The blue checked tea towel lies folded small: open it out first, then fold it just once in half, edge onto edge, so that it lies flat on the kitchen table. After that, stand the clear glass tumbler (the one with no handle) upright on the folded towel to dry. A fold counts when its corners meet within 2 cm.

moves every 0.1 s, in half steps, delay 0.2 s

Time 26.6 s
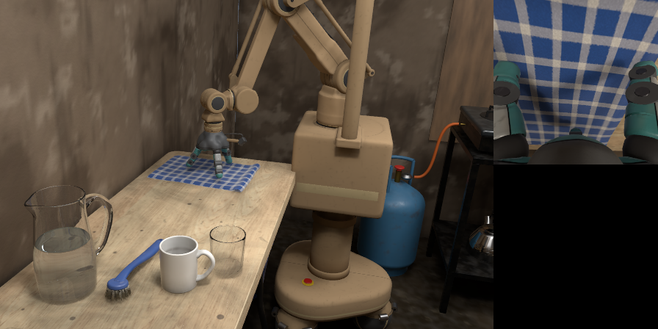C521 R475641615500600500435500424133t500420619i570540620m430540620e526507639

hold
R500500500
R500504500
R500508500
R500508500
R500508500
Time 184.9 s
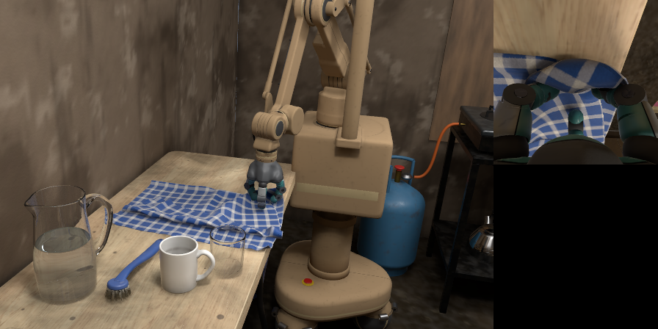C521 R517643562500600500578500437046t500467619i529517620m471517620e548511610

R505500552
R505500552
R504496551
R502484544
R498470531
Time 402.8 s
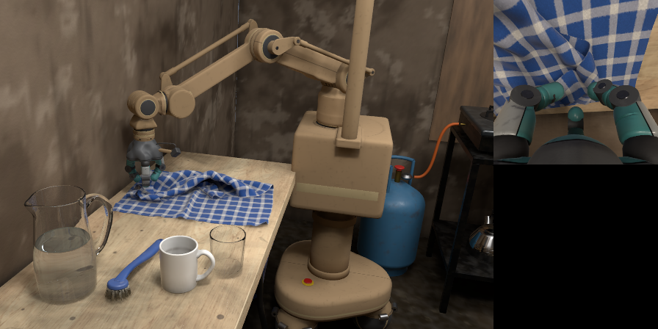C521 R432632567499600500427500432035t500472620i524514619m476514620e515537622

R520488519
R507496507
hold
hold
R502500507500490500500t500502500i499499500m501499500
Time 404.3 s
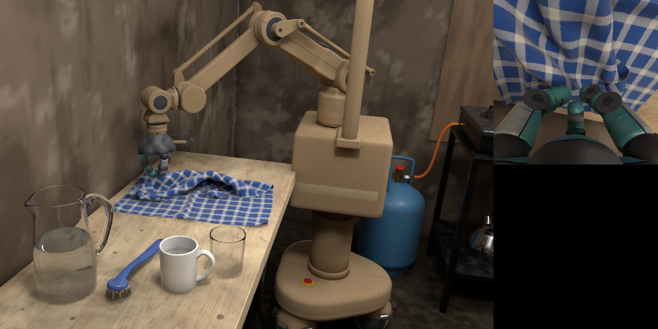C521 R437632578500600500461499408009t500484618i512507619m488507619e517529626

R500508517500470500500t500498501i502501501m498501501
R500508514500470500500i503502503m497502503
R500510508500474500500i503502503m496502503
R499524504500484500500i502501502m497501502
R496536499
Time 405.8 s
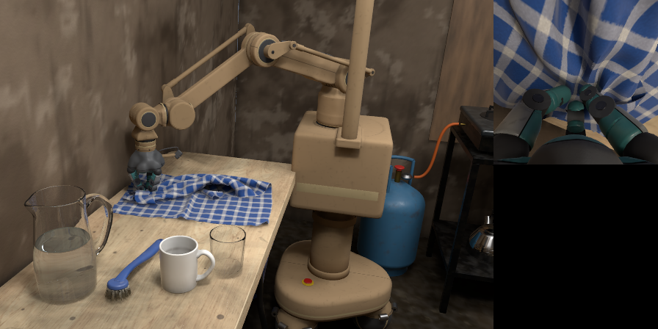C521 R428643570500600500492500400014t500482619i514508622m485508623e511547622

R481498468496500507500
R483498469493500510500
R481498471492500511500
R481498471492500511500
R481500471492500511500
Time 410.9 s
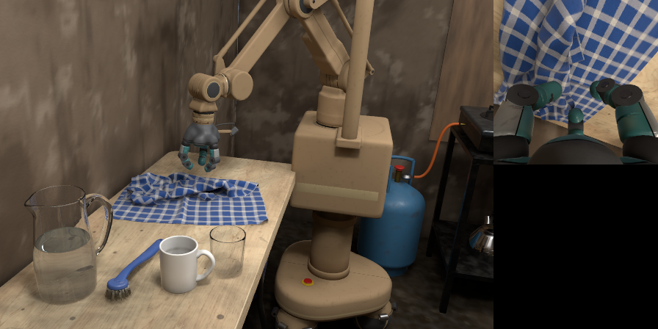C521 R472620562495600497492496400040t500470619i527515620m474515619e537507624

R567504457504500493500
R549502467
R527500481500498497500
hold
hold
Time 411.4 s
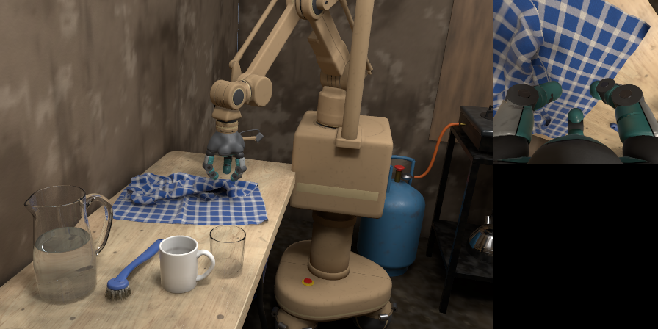C521 R490621550499600500492500400040t500470619i527515620m474515619e544508617

hold
R520520491t500498500i501501499m498501500
R538542484t500494500i504503499m495503500
R539554482t500491500i507504500m492504500
R527554490t500489500i510506500m490505500
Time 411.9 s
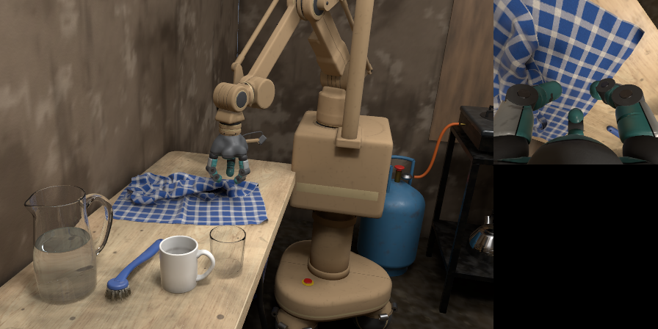C521 R493624549500600500492500400042t500469619i527516619m473516619e544508616

R514554494t500488500i511506500m490506500
R506552497t500488500i511507500m489506500
R501548499t500488500i511507500m489506500
R500542500t500488500i511507500m489507500
R501526501t500488500i511507500m488507500
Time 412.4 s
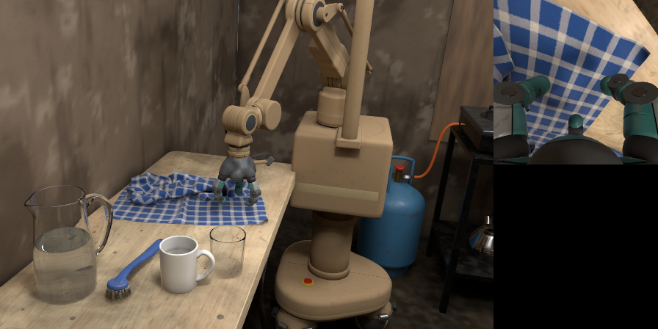C521 R498639547500600500492500400075t500451620i541524619m459524619e542517608

Rt500488500i511507500m488507500
Rt500488500i511507500m489507500
Rt500488500i511507500m489506500
Rt500488500i511506500m489506500
Rt500491500i511506500m489506500
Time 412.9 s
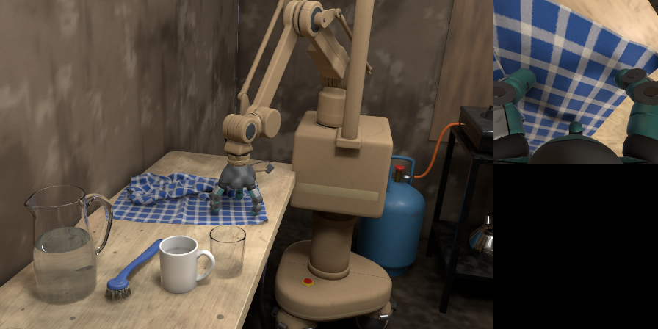C521 R498642547500600500492500400111t500434620i557533620m443533620e541520607

Rt500492500i508505500
hold
hold
hold
hold
R500500500
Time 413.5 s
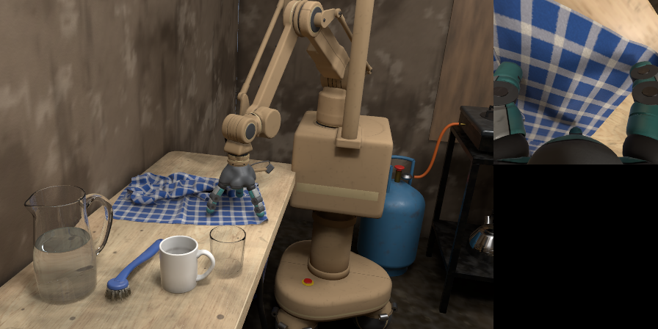C521 R498642547500600500492500400133t500422620i568539620m432539620e541520607

R500504500
R500506500
R500506500
R500504500
R500506500
R500506500
R500506500
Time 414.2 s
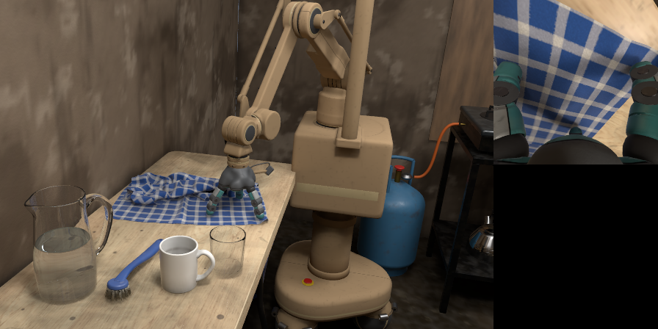C521 R498644547500600500492500400133t500422620i568539620m432539620e541521606

R501506501
R501506501
R500500500
hold
R500500500
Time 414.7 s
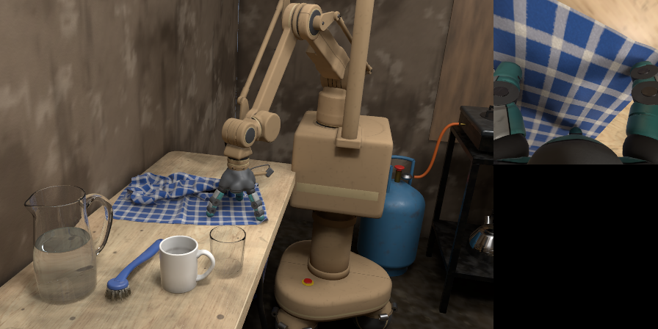C521 R498645547500600500492500400133t500422620i568540620m432539620e541522606

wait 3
Ri499499500
hold
R499502501
R501502499500506500500
R504500493500512500500
R507502487500516500500
R508502486500516500500
R508502486500516500500
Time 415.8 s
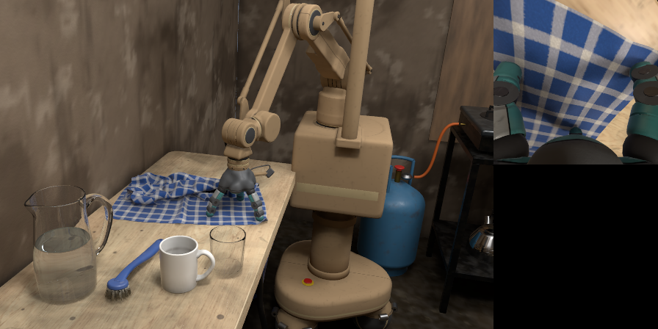C521 R498645546500600500488500401133t500421620i568539619m432539620e541522605

R508502486500516500500t500500499
R508502486500518500500
R508504486500518500500
R508502486500516500500
R508502486500516500500t500500501
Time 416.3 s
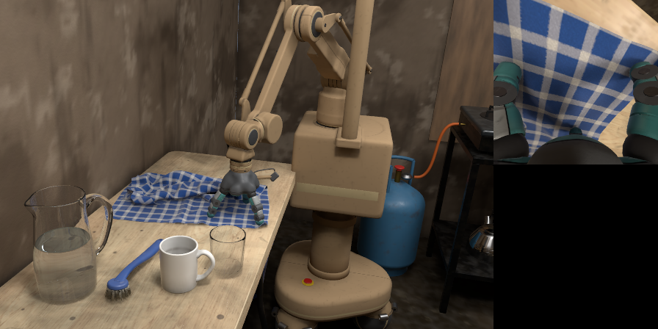C521 R500645542500600500474500404133t500421619i568539619m432539619e542523604

R504502490500512500500
R501502496
hold
hold
hold
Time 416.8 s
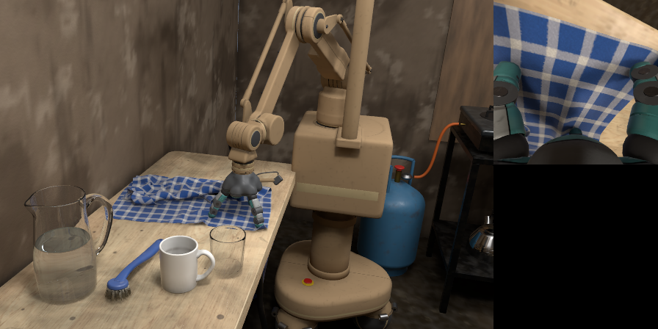C521 R501645540500600500463500407133t500421619i568539619m431540619e543524603

R501478499501502501500t500503500i498499500m503498500
R501454499501504501500t500506500i495497500m506497500
R501438501500506500500t500509500i492496500m508496500
R499436507t500510500i491495500m508495500
R497440520500506500500t500511500i491495500m509495500
R496446535500508500500t500506500i497498500m504498500
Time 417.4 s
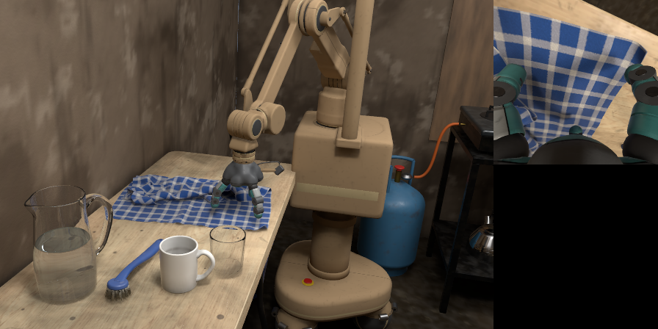C521 R501634540500600500460500408119t500430620i560535620m439535620e546516607

R494458558500512500500t500508501i489494501m511494501
R491470578500514500500t500500499i499500500m501500500
R490480588500514500500t500502500i497499500m502499500
R489484586500512500500t500504500i495497500m506497500
R491488572503510500500t500513500i483490499m517490499
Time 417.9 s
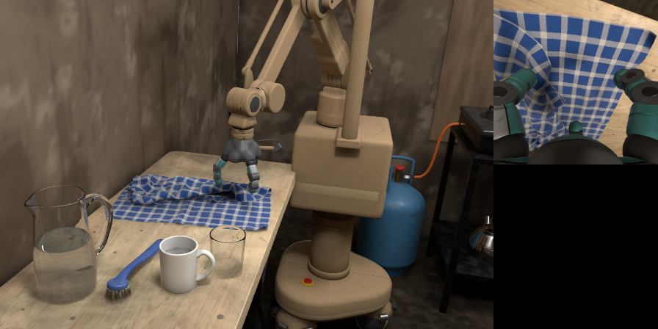C521 R500624556500600500451500413103t500437620i553531620m446531620e547505618

R494490555503508500500t500501500i500500499m501500500
R496496530m496502499
R499498510500502500500
hold
hold
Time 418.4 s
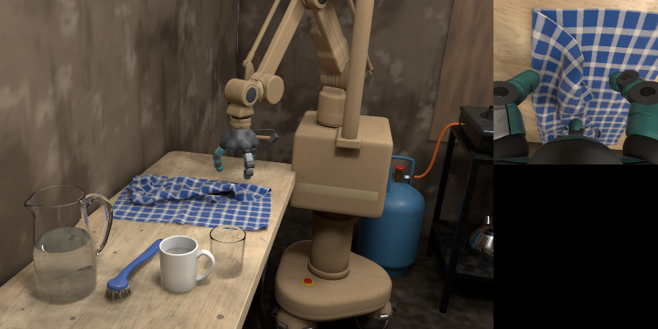C521 R498622568500600500446500416096t500440620i550529620m450529620e547501624

R497508500500492500500t500501500i498499500m502499500
R494518500500484500500t500504499i494497500m505497500
R493524499500478500500t500508499i491495500m508495500
R494524497500478500500t500510500i490494500m510494500
R494524497500478500500t500512500i489494500m511494500
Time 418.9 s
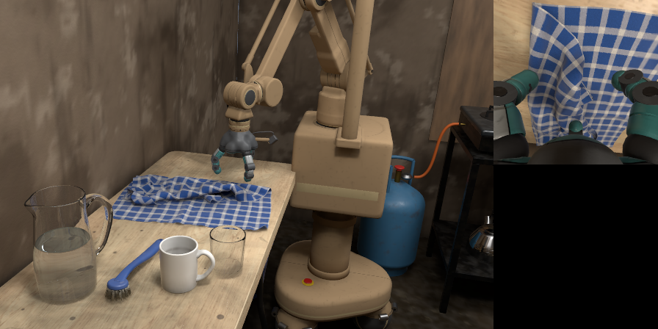C521 R497625567500600500452500412094t500442620i549528619m451529619e546502623

R493524499500478500500t500511500i496498500m506496500
R493526499500478500500t500505500i496498500m504498500
R496526499500478500500t500502500i499499500
R496524499500478500500t500504499i493496498m507496498
R496524499500480500500t500501500i499500500m501499500
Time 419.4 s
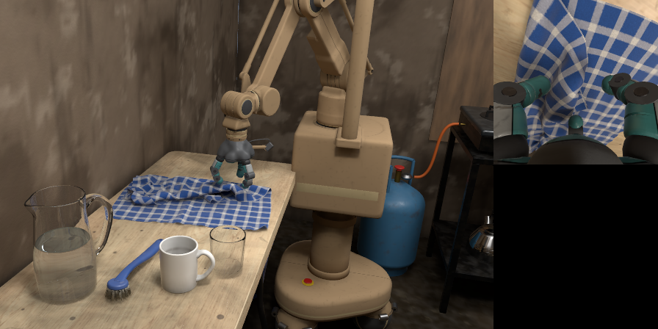C521 R496632567500600500471500404070t500455619i540523619m461523620e543506620

R496528499500486500500t500502500i498499500m502499500
R497534500t500507498i492495498m508495498
R499536501t500501500i500500501m500500501
R500532500
R500518500m496502501
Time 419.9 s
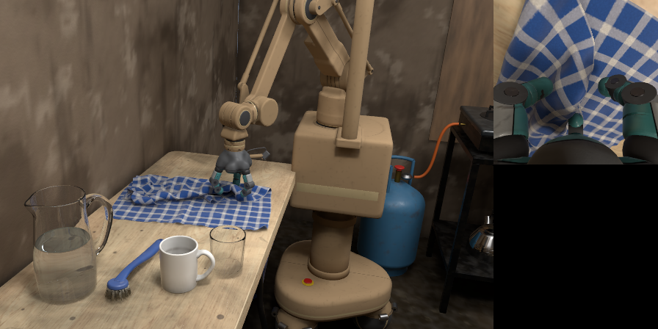C521 R495641567500600500483500401057t500461618i533519618m467519618e539513616

Rt500498501
hold
hold
Rt500502500i498499500m502499500
Rt500505500i495497500m505497500
Rt500509500i492495500m508496500
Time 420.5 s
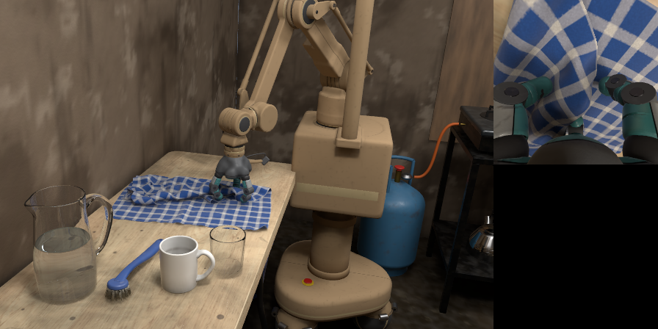C521 R495643567500600500483500401064t500458620i537521620m463521620e538515615

Rt500511500i490494500m510494500
Rt500512500i489494500m511494500
Rt500512500i489494500m511494500
Rt500505498i494496497m506497497
Rt500512494i485491490m515492491
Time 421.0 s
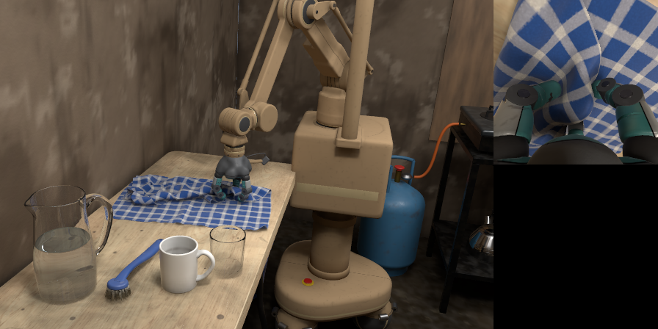C521 R495643567500600500483500401037t500472620i525514621m475515620e538515615

Rt500517489i478487482m521488483
Rt500517490i480488483m520489484
Rt500510494i488493490m512493490
Rt500505497i492495494m508495494
hold
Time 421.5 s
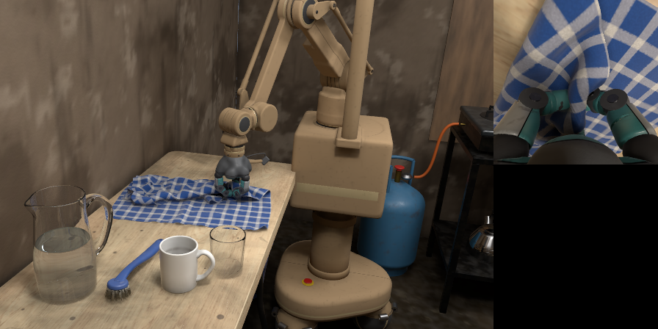C521 R495643567500600500483500401005t500486613i510506611m489506612e538515615

Rt500504498i493496495m507496495
Rt500503498i494497496m506497495
Rt500505497i493496495m507496494
R500496500t500507495i490494492m510494491
R500494500t500508495i490494491m510494490
Rm511494490
hold
R501498501t500508494i489494490
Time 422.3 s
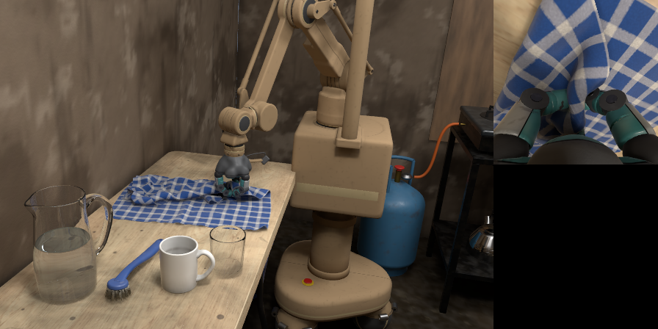C521 R494642567500600500483500401005t500486614i510506613m489506613e538514615

R503496503
R503492506
R504490507
R506490508m511493489
R506490511
R506488511
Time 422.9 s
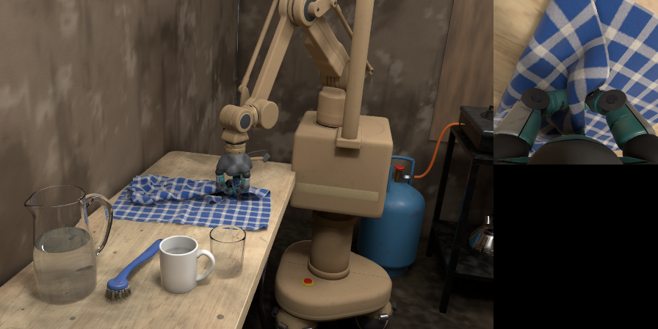C521 R495641568500600500483500401005t500486614i510506613m489506614e539512616

R504490510
R503494506
hold
hold
R506496508500494500500
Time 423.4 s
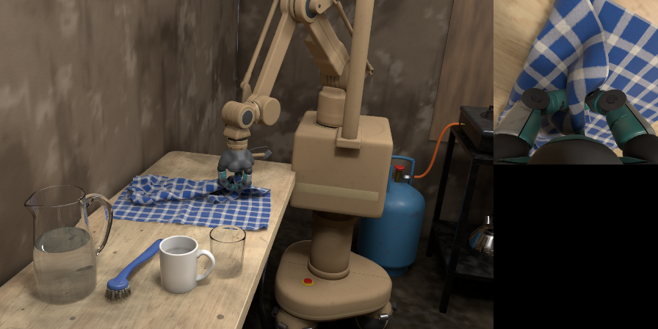C521 R496639570500600500483500401005t500486614i510506613m489506614e540510617

R512494514500486500500
R514492520500482500500
R514494520500482500500
R514496520500484500500
R513496518500484500500
R512498517501484501500
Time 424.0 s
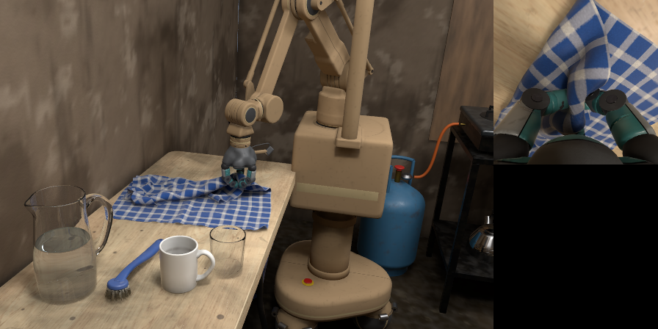C521 R499638573500600500494500400005t500486614i510506613m489506614e541508619

R512500517500486500500
R512502514500486500500
R509502514500486500500
R510504513501486499500
R510504513501486499500
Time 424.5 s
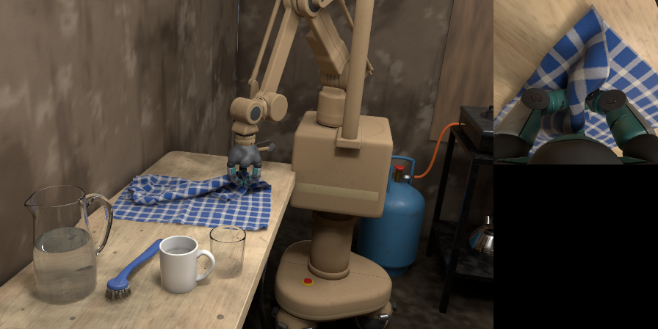C521 R502638578499600500509500400005t500486614i510506613m489506614e542506621

R509504511500486500500
R507502510500488500500
R504502507
R501500504500498500500
R501500501
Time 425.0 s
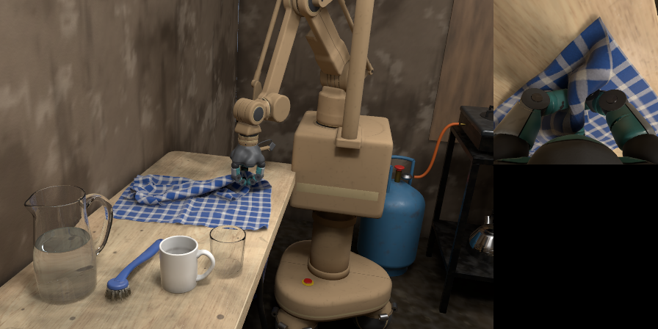C521 R504639581500600501520501402005t500486614i510506613m489506614e542506621

hold
hold
hold
hold
R500500514
R503500528
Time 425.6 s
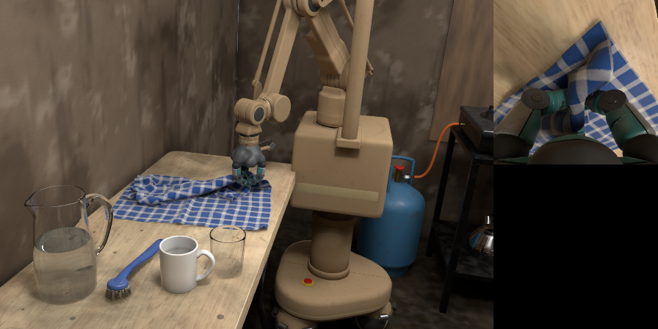C521 R505639581500600501521501402005t500486614i510506613m489506614e542506621

R505500535
R503500534
R502500533
R503500528
R505500518
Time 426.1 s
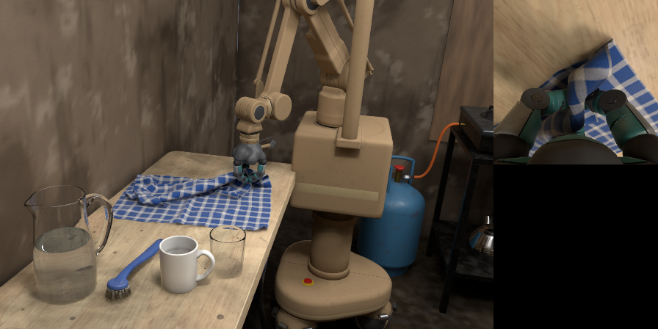C521 R505639588500600500521500402005t500486614i510506613m489506614e541505623

R502500507
hold
hold
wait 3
R500504500
R500508500t500502498i495497496m505497495
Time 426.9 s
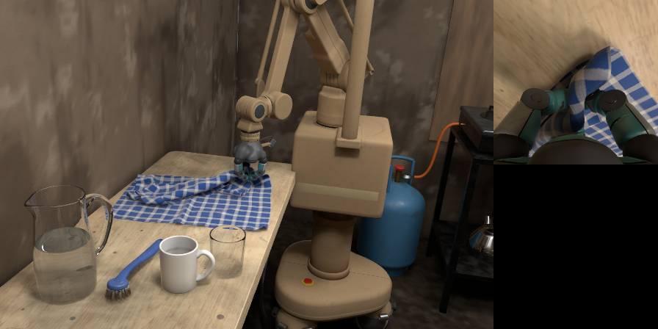C521 R506639591500600501521501402005t500486614i510506613m489506614e541504624

R500510500t500488503i509505504m491505503
R501508501t500481505i521512507m480512506
R501504504t500478505i523514507m477513506
Rt500484503i518510504m483510504
R500496503
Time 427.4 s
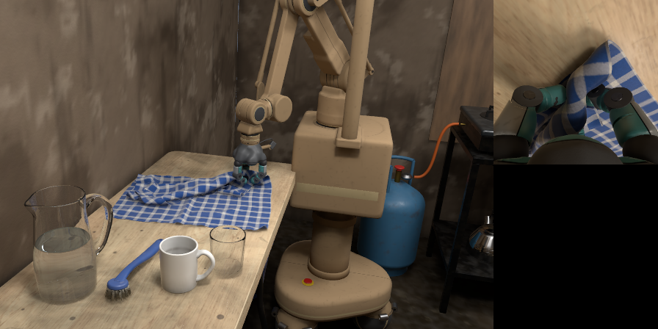C521 R506642591500600501521501402036t500470619i524514618m476514618e539506623

R500494503i504502500
R501492504t500499500
R501492504
hold
R500498500
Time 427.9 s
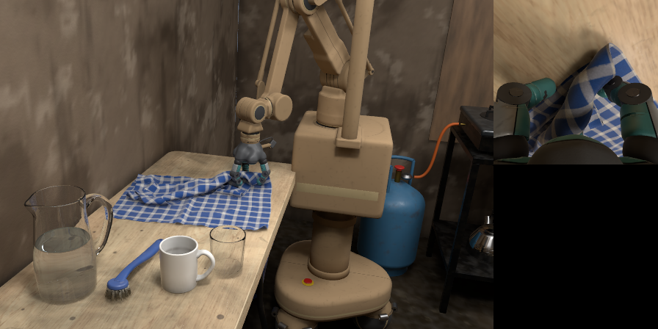C521 R506640592500600501521501402056t500461620i533519620m467519620e540505624

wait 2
R500478500500504500500t500499500i501501500m499501500
R500458500500508500500t500495500i505503500m496502500
R500448497500510500500t500493500i506503500m494503500
R498452493500512500500
R496464487500516500500
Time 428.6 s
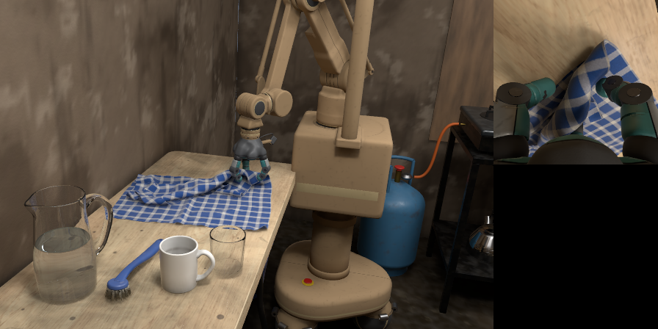C521 R506636592500600501518501402058t500460620i534520620m466520620e543501627

R493476482499518501500
R491486478499520501500
R491490475500522500500
R491494472500522500500
R488496469500522500500
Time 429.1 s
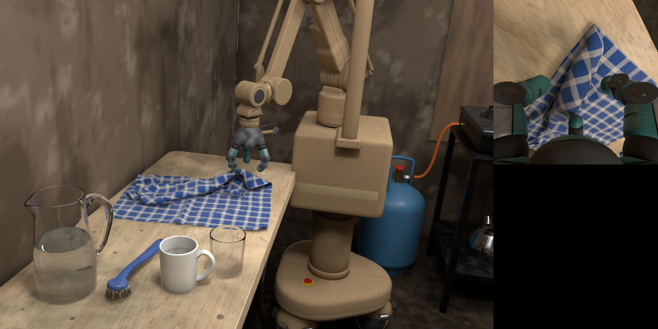C521 R504627588500600501502501400070t500454620i539522620m461523620e547497630

R488496469500522500500
R487496470500522500500
R488496472499522501500
R488496469499522501500
R490494468500522500500
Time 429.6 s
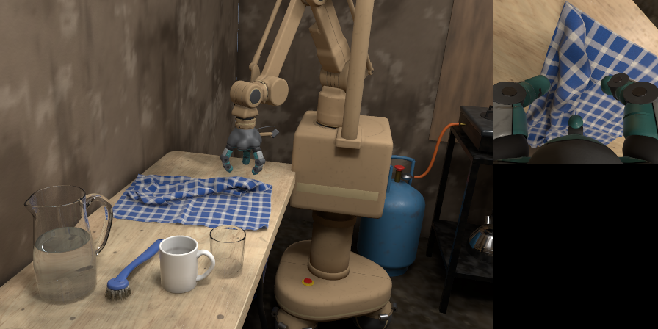C521 R501626581500600501483501401070t500454620i539522620m461523620e547498628

R490496470500522500500
R490496476500518500500
R493496482500514500500
R496498487499508501500
hold
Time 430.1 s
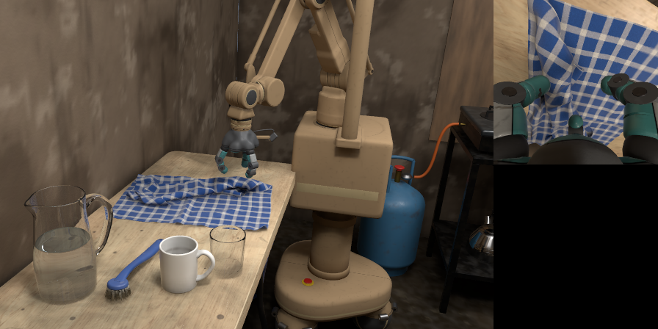C521 R498625573500600501465501406070t500454620i539522620m461523620e546500625

hold
hold
R501500504500510497500t500497500i503502500m497502500
R504502507500520497500t500494500i506503500m495503500
R506504508501528499500
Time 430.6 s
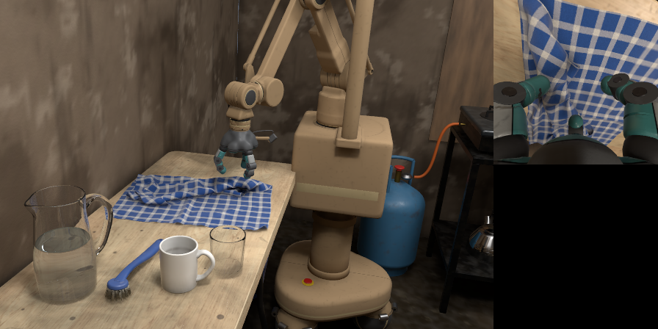C521 R498625572500600501459501409071t500454620i539523620m460523620e546501624

R506506508501530499500
R506506508501530499500
R504506510500530497500
R506504511500530497500
R507504510501530499500
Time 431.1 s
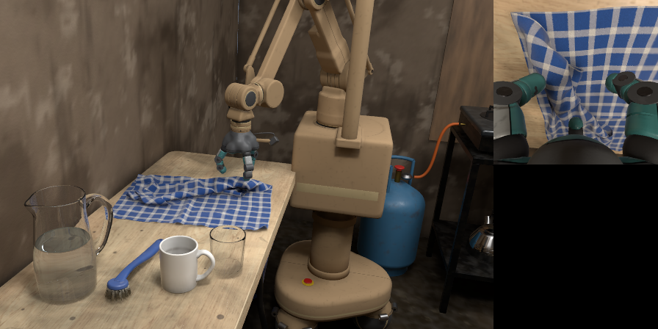C521 R499627574502600501439502421081t500449620i544525620m456525620e546501624

R507506510501530499500
R506506508501530499500
R504504510500530497500
R506504508500530497500
R506506508501530499500
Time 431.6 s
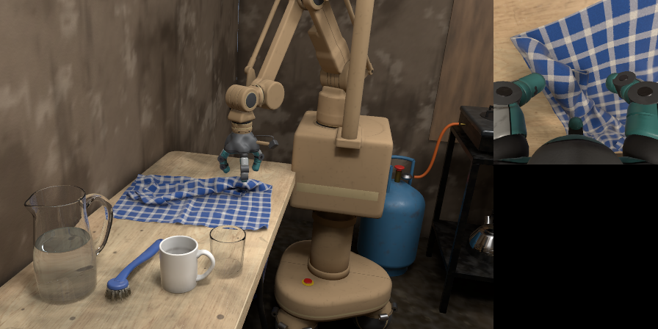C521 R501628576504600501418504443081t500449620i544526620m456525620e545501625

R506506508503530497500
R506504508501530496500
R506504508500530497500
R504506510501530499500
R504506510501530499500
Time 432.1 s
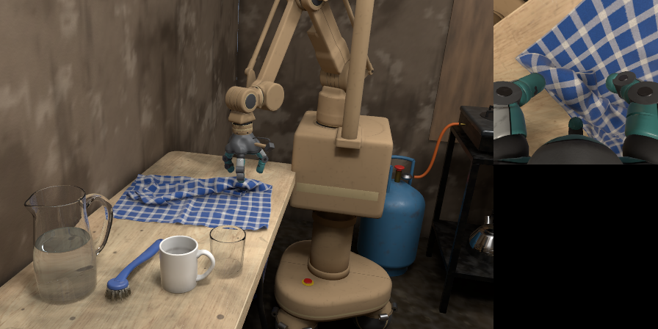C521 R502630578507600501407507465081t500449620i544526620m456525620e544502625

R506506508501530499500
R506506508501530499500
R504508507501530499500
R503508506500528497500
R503510506500526497500
